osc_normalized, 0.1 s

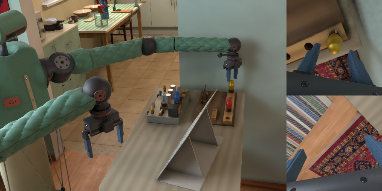R 797 68 330, 0 0 -100, 0 100 0, 110. L 458 1160 122, 0 0 -100, 3 100 0, 50. Base. Camera 1647 -378 972, -73 53 -44, 62 78 -8

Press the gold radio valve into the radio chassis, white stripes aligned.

[0.001, 0.002, -0.001, 0.000, 0.000, 0.000, -1.00, 0.002, -0.005, -0.085, 0.000, 0.000, 0.000, 0.08, 0.000, 0.000, 0.000]
